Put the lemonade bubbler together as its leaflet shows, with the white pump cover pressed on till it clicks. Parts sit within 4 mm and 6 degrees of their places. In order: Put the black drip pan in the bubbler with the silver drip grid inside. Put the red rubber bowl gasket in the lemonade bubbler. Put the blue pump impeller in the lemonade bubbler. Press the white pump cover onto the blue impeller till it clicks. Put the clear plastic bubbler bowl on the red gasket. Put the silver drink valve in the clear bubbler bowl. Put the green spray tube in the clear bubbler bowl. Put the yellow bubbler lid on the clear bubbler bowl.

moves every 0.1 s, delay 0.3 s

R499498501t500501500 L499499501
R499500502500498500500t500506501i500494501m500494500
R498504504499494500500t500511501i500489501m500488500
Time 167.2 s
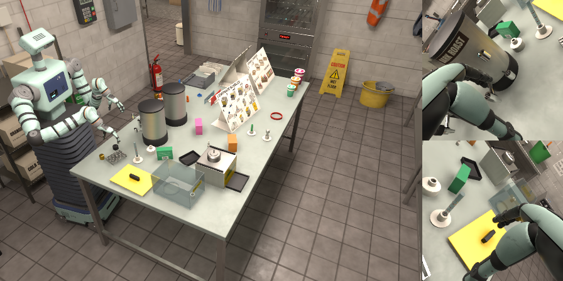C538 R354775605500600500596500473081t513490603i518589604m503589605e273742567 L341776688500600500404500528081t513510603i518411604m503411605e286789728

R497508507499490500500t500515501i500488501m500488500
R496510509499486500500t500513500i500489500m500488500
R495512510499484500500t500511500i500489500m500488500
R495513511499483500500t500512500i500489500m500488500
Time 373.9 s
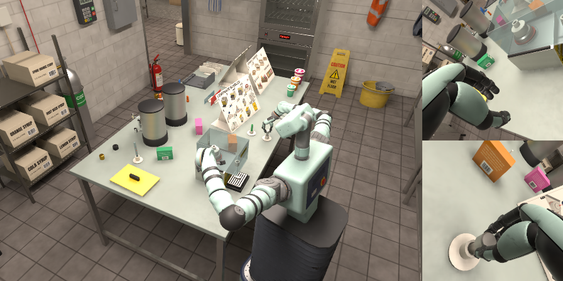C538 R600811676508600499400508502017t515523607i518555607m502549605e672751630 L491748507500600500534500406030t512482604i518439605m503439605e521716416

Re492481503
Re493484503
Re495489502
hold
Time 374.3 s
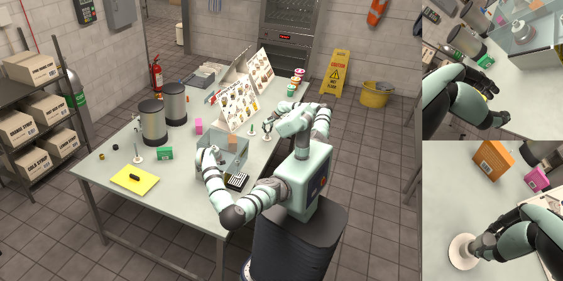C538 R600811676507600499400507502016t515523606i518555607m502549605e670740632 L491748507500600500534500406030t512482604i518439605m503439605e521715416

R502499500500501500500
hold
hold
R500487499
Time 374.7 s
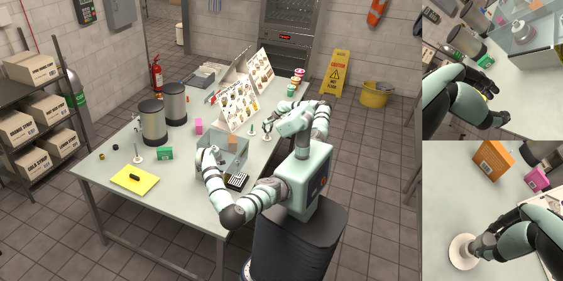C538 R600811677507600499400507502016t515523606i518555607m502549605e668738632 L491748507500600500534500406030t512482604i518439605m503439605e521715416

R499473498500499500500
R496462492500497500500
R492456484500496500500
R486457474500493500500
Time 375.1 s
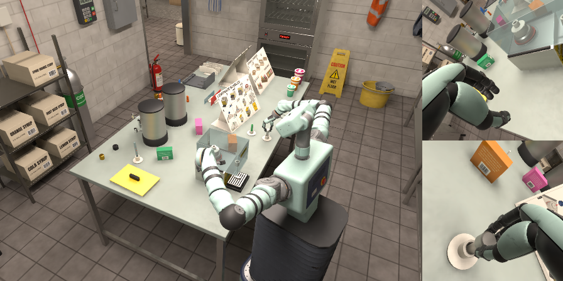C538 R600806676507600499400507502016t515523606i518555607m502549605e669735631 L491748507500600500534500406030t512482604i518439605m503439605e521715416

R481462467499490500500
R479466463499488500500
R478468461499488500500
R477469460499488500500
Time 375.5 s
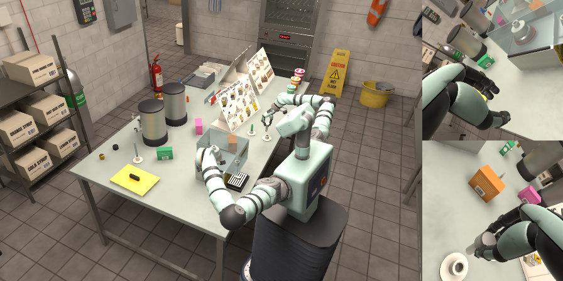C538 R594788666507600500401507491016t515523606i518556607m502548605e672729629 L491748507500600500534500406030t512482604i518439605m503439605e521715416

R477470459499488501500
R478470459499488501500
R478470459499488500500
R478470460499488500500e480495506
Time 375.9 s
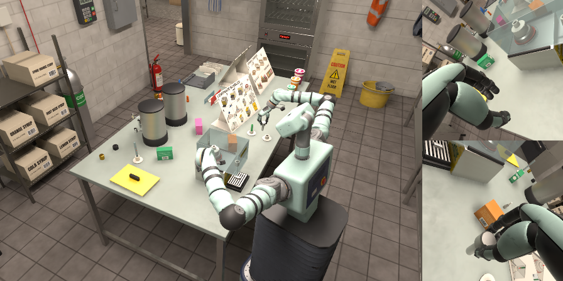C538 R584775649507600501404507474016t515523606i518556607m502548605e670727629 L491748507500600500534500406030t512482604i518439605m503439605e521715416

R478470460499488500500
R477470460500488500500
R478470460500488501500
R479471460499488501500
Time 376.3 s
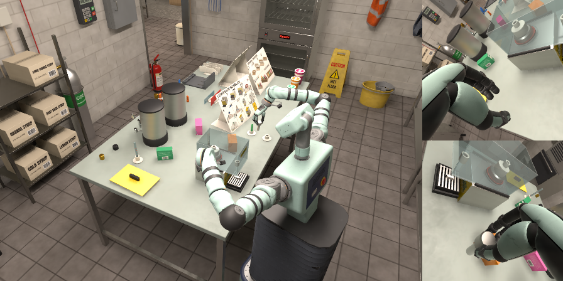C538 R574763632507600502410507457016t515523606i518556607m502548605e662725632 L491749507500600500534500406030t512482604i518439605m503439605e521716416

R479470460499488500500
R478471461499488500500
R478471461499488500500
R479471461499488500500
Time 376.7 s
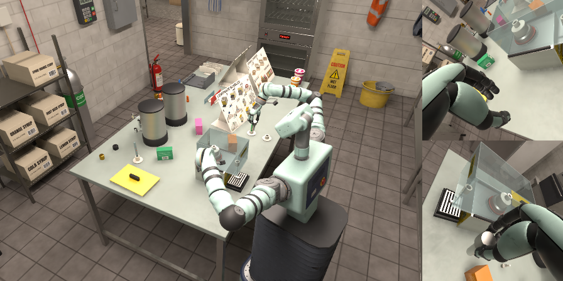C538 R563750615507600503420507441016t515523606i518556607m502548605e648722635 L491748507500600500534500406030t512482604i518439605m503439605e521716416

R479471460499488501500
R479471460499489501500e461483489
R479473460500488501500
R478479458500487501500
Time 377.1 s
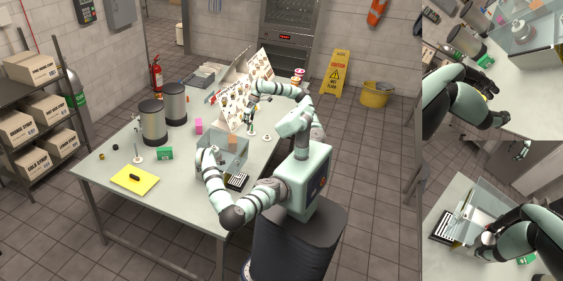C538 R553738597506600503432507427016t515523606i518556607m502548605e630717633 L491749507500600500534500406030t512482604i518439605m503439605e521716416

R477488458499488500500
R480507463499489500500
R486527472500492501500
R494540485500496501500
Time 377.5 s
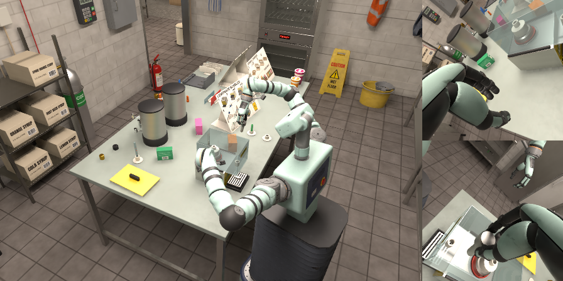C538 R542729579506600504448507415016t515524606i518556607m502548605e611711626 L491748507500600500534500406030t512482604i518439605m503439605e521715416

R500543496
R503535501
R503523501499500501500
R502511499
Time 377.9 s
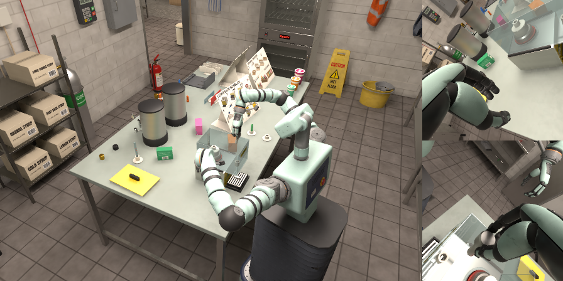C538 R537747571505600505454507411016t515524606i518556607m502548605e604719626 L491749507500600500534500406030t512482604i518439605m503439605e521716416

R501502499
hold
hold
hold
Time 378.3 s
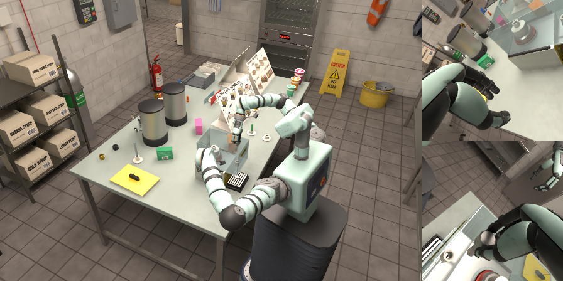C538 R537752571505600504454506411016t515524606i518556607m502548605e604724628 L491748507500600500534500406030t512482604i518439605m503439605e521715416

hold
R503498501
R503499501
R503499501
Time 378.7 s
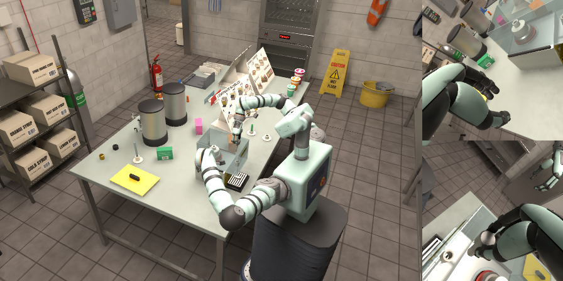C538 R537752571505600504454506411016t515524606i518556607m502548605e604724628 L491749507500600500534500406030t512482604i518439605m503439605e521715416

hold
hold
R501499500499500497500
R501501500498500493500
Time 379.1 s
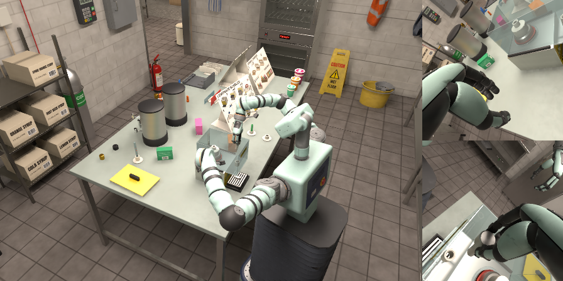C538 R538752571505600504454506411016t515524606i518556607m502548605e605724628 L491749507500600500534500406030t512482604i518439605m503439605e521715416

R500504500497499491500
R500506500496500490500
R501510500497500492500e493504497
R501513501498500495500e496505499
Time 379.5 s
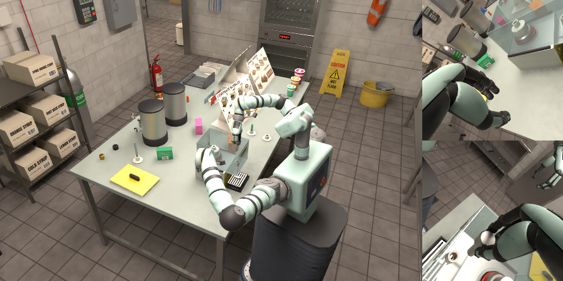C538 R538753571514599501456507411016t515524606i518556607m502547605e602724627 L491749507500600500534500406030t512482604i518439605m503439605e521715416

R502516500
R502517500500500499500
R502517500
R502517500
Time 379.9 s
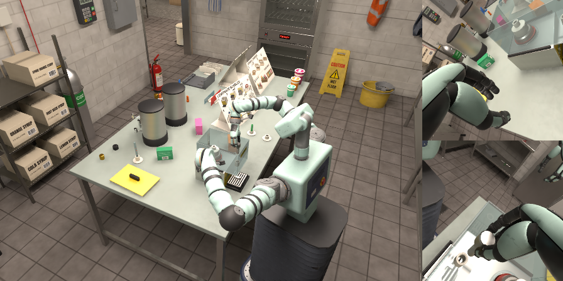C538 R538760571523597497456508410016t515524606i518556607m502547605e600727626 L491749507500600500534500406030t512482604i518439605m503439605e521716416

R502515500
R501512500
R502506500
R502501500
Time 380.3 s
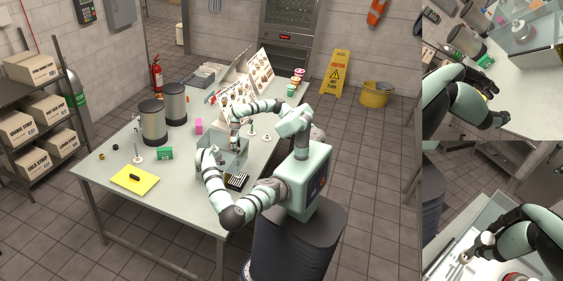C538 R538768571523597497456508411016t515524606i518556607m502547605e600732627 L491749507500600500534500406030t512482604i518439605m503439605e521716416

hold
hold
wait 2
R501498500
hold
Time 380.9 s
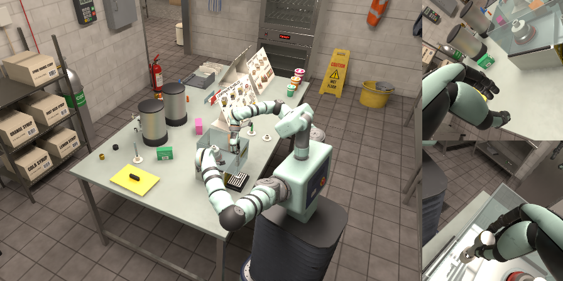C538 R538770571523597497456508410015t515524606i518556607m502547605e600733628 L491749507500600500534500406030t512482604i518439605m503439605e521716416

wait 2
R502500500
R502503500
R502504500
R502503500
R501503501
R501504501
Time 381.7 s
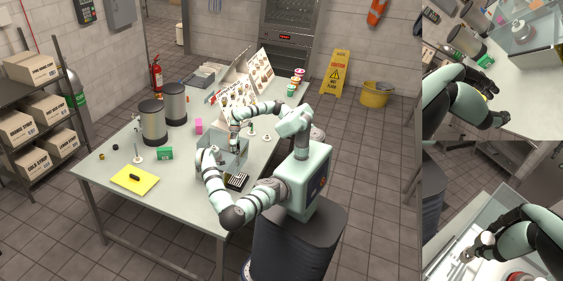C538 R538771571523597497456508410015t515524606i518556607m502547605e600734628 L491749507500600500534500406030t512482604i518439605m503439605e521716416

R502504500
R502504500
R502503500
R502503500
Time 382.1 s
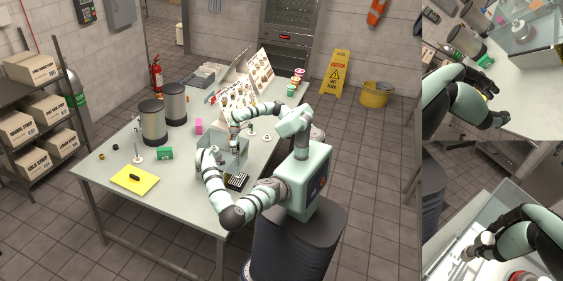C538 R538773571523597497456508411015t515524606i518556607m502547605e600736628 L491749507500600500534500406030t512482604i518439605m503439605e521716416

R501504500
R501504500
R502503500
R502503500
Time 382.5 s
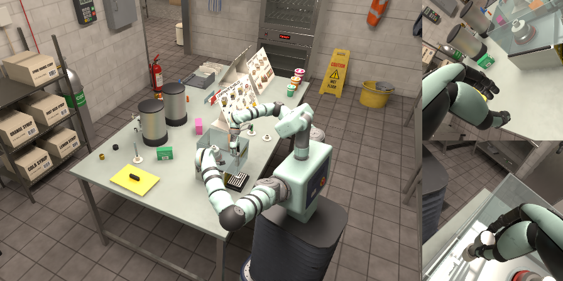C538 R538776571523597498456508410015t515524606i518556607m502547604e600737628 L491749507500600500534500406030t512482604i518439605m503439605e521716416

R502504500
R502504500
R501503500
R501503500
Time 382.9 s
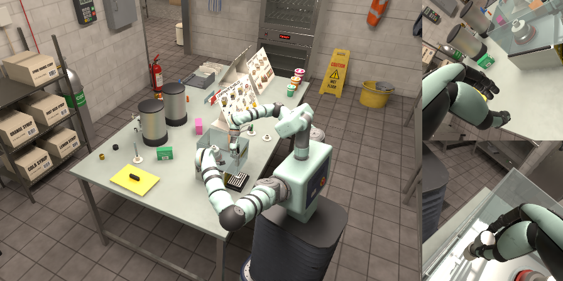C538 R538778571523597497456508411015t515524606i518556607m502547604e600738628 L491749507500600500534500406030t512482604i518439605m503439605e521716416

R502504500
R502504500
R502504500
R501503500
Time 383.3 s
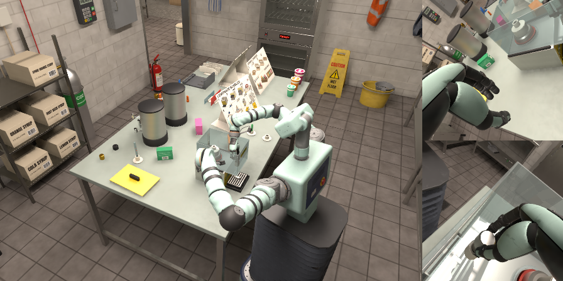C538 R538781571523597497456508410015t515524606i518556607m502547604e600740628 L491749507500600500534500406030t512482604i518439605m503439605e521716416

R501503500
R502503500
R502501500
hold
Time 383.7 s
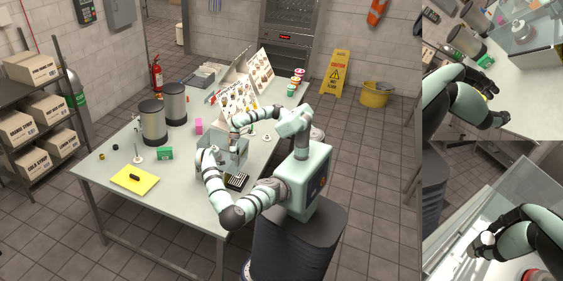C538 R538783571523597498456508410015t515524606i518556607m502547604e600741628 L491749507500600500534500406030t512482604i518439605m503439605e521716416

hold
R502499500t498503499i499493499m500501501
Rt500499500i500499500m500499500
Ri500501500m500501500
Rt501500500i500502500m500501500
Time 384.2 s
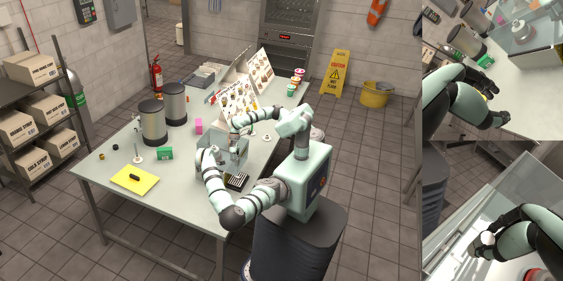C538 R538784571523597497456508410016t515523606i518556607m502547605e600742628 L491749507500600500534500406030t512482604i518439605m503439605e521716416

Rt500499499i500503499m500502499
Rt500498499i500503499m500503499
Rt499494499i500505499m500509500
Rt499492499i500507499m501515500
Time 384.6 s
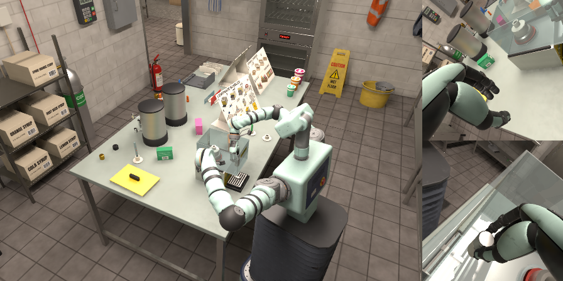C538 R538784571523597497456508411020t515521607i518558607m502549605e600742628 L491749507500600500534500406030t512482604i518439605m503439605e521716416

Rt498493499m502514501
Rt499497499i500503499m502508500
Rt499499499i500500499m501502500
hold
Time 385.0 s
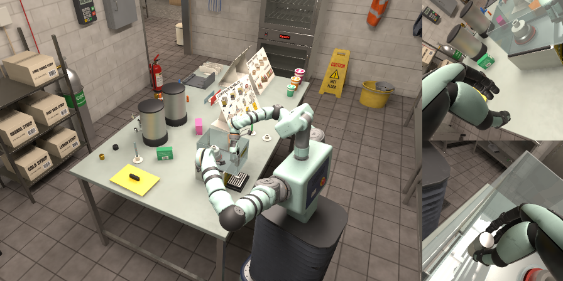C538 R538784571523597497456508411034t514515605i518564606m502560605e600742628 L491749507500600500534500406030t512482604i518439605m503439605e521716416

Rt499500500
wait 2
R501487500t500501500
R501474500
R501462500
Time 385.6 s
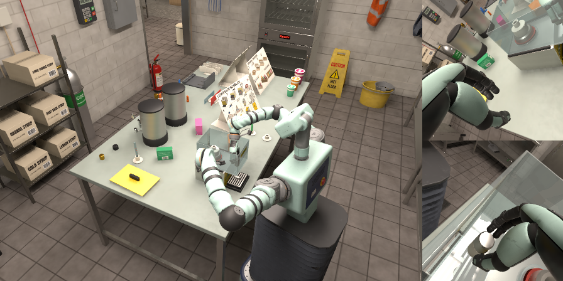C538 R538783571523597497456508410039t513513605i518565605m503565605e600742628 L491749507500600500534500406030t512482604i518439605m503439605e521716416

R501453500
R501448501
R502447502500501500500
R504449506500502500500e506468495
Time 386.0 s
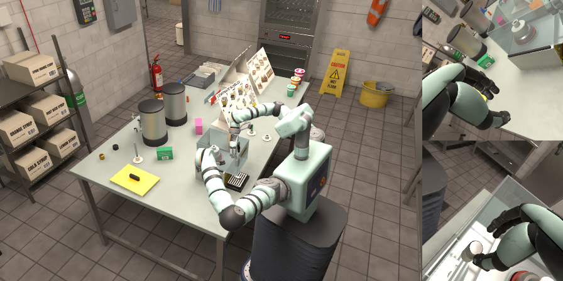C538 R538765571523597498456508410038t513514605i518565605m503565605e600733627 L491749507500600500534500406030t512482604i518439605m503439605e521716416

R506454514500504501500
R510468529500509502500
R514485542500514502500
R516500549500516502500
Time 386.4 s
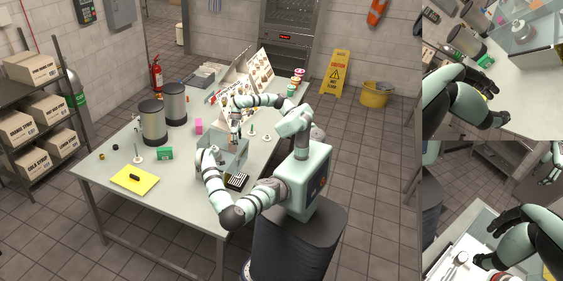C538 R539746574522597497453508412038t513514605i518565605m503565605e603719626 L491749507500600500534500406030t512482604i518439605m503439605e521715416

R517510549501516502500 L502498501
R516514547501515502500
R515516546502515502500
R515517545502515502500
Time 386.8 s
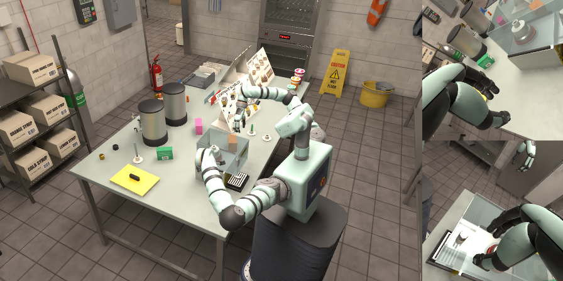C538 R545745594517598492434506426038t513514605i518565605m503565605e619720633 L491748507500600500534500406030t512482604i518439605m503439605e521715416

R515518545502515502500
R515518546502515502500e529507503
R515518546502515502500e527504501
R515518545502515501500
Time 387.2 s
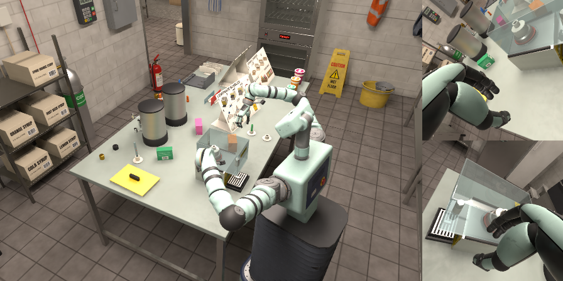C538 R552754618511599491416505446038t513514605i518565605m503565605e635725636 L491748507500600500534500406030t512482604i518439605m503439605e521715416

R515518545502515501500
R515518545503515502500
R515518545503515502500
R515517545503515501500
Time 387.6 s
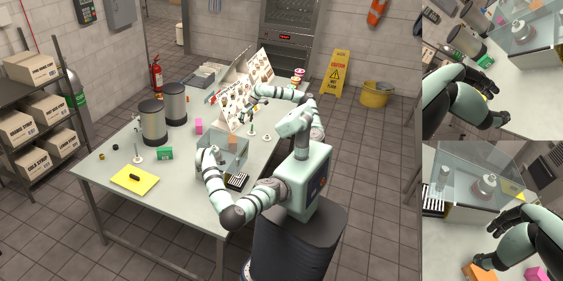C538 R559763638507599491406504467038t513514605i518565605m503565605e646728636 L491748507500600500534500406030t512482604i518439605m503439605e521716416

R515517545503515501500
R514518545503515501500
R514519544503515501500
R514520543503515501500
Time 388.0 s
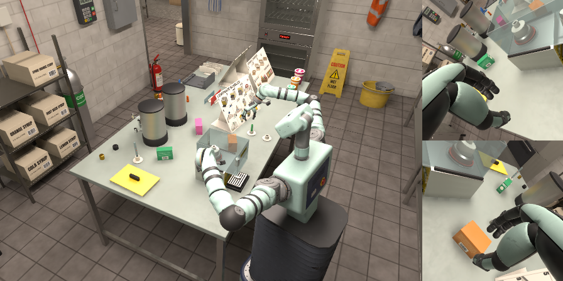C538 R564771656504600493401503487038t513514605i518565605m503565605e652731636 L491748507500600500534500406030t512482604i518439605m503439605e521716416

R513522542503515501500
R513526540504514501500e496508502
R512530537503513500500
R509534530503511500500
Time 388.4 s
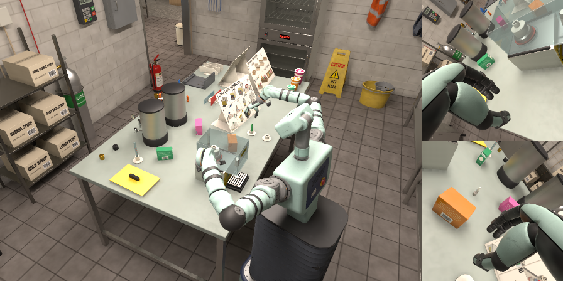C538 R571781676501600495401502510038t513514605i518565605m503565605e653735636 L491748507500600500534500406030t512482604i518439605m503439605e521716416

R507537522503508500500
R503530512
R501521503501502500500
R500510499
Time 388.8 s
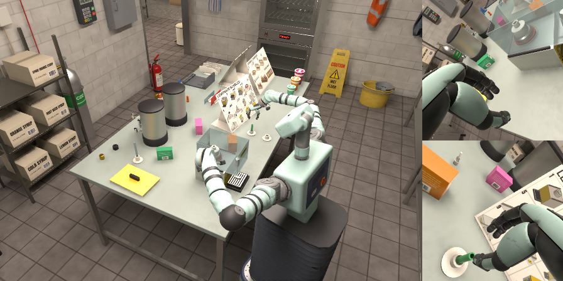C538 R575796691501600499404501526038t513514605i518565605m503565605e650741637 L491748507500600500534500406030t512482604i518439605m503439605e521716416

R500502498
hold
hold
hold
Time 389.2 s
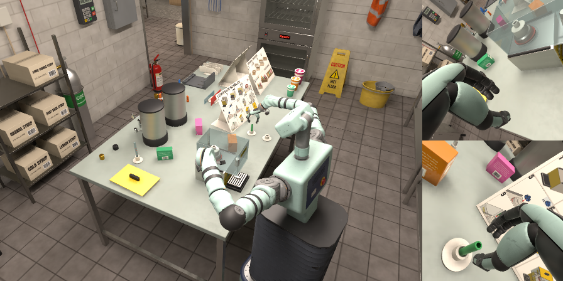C538 R576802692501600499404501528038t513514605i518565605m503565605e650744638 L491748507500600500534500406030t512482604i518439605m503439605e521716416

hold
R499498499
R499498498
hold
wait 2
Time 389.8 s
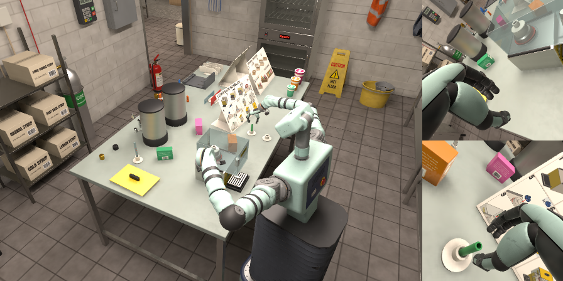C538 R575802692501600499404501528038t513514605i518565605m503565605e649745638 L491748507500600500534500406030t512482604i518439605m503439605e521716416

R500504499t500505500i500496500m500496500
R500510499
R501512499t500505500i500496500m500496500
R501512500t500504499m500499500
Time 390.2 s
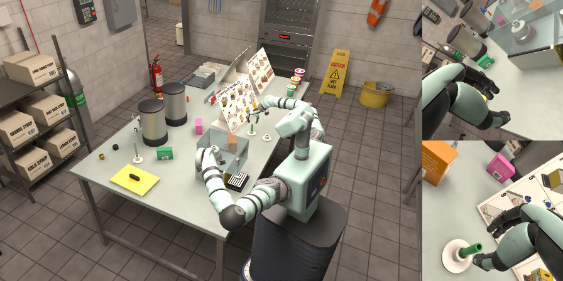C538 R575804692501600499404501528035t513516605i518563605m503563605e649745638 L491748507500600500534500406030t512482604i518439605m503439605e521716416

R501512500t501515496i499491498m500495499
R500512499t500503499i500499500m500499500
R500512499t501513497i500492498m500495499
R500511499t499493502i500503501m500501501
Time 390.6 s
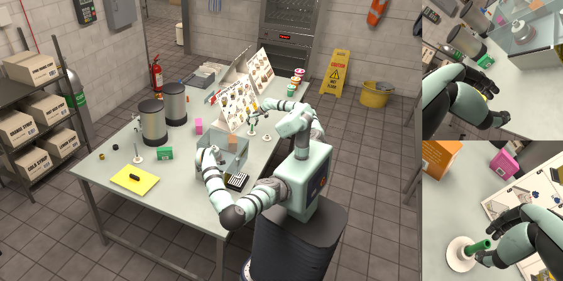C538 R575810692501600499404501528025t513522604i518559605m503560605e648748638 L491748507500600500534500406030t512482604i518439605m503439605e521716416

R500510499
R501509499
R501505499t500495501
hold
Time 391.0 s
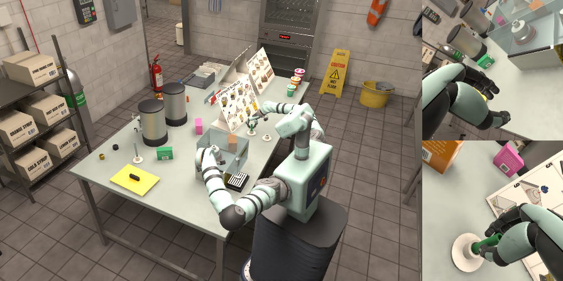C538 R575816692501600499404501528023t513523604i518558605m503559605e647752638 L491748507500600500534500406030t512482604i518439605m503439605e521716416

hold
hold
hold
Rt500506500i500496500m500495500
